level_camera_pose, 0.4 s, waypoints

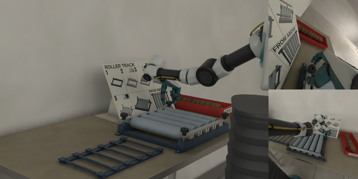R 196 444 1979, 0 100 0, 83 0 56, 48, tips 15 15 124, 24 78 125, 7 78 125, -10 40 63, -22 40 58. Base. Camera 532, 1 19 98, 100 -5 0
R549611745500600500583500556048t500500500i500500500m500500500r500500500l500500500 B500500500

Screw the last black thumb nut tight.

R549611745500600500563500578047t500501501r500501503l500500502
